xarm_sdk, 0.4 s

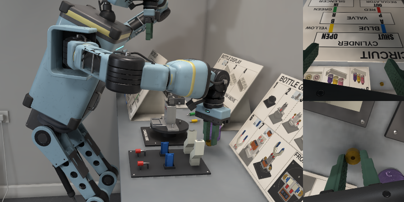R 537 -343 40, 2 0 -100, -67 75 -1, 23. L 280 106 345, 0 0 -100, 0 100 0, 110. Base. Camera 401 -1239 425, -7 96 -28, 100 8 3
right.set_servo_cartesian([537.2, -343.2, 39.5, -179.3, 1.0, -138.3])
right.set_gripper_position(174)
left.set_servo_cartesian([280.3, 106.2, 345.4, -179.9, 0.0, -179.9])
left.set_gripper_position(850)
base.move(0.0, 0.0, 0.0)

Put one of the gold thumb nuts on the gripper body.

right.set_servo_cartesian([486.2, -338.3, 97.9, -168.9, 9.1, -136.9])
right.set_gripper_position(0)
left.set_servo_cartesian([279.9, 106.0, 345.3, -179.9, 0.0, -179.9])
base.move(-0.2, -0.1, 0.0)
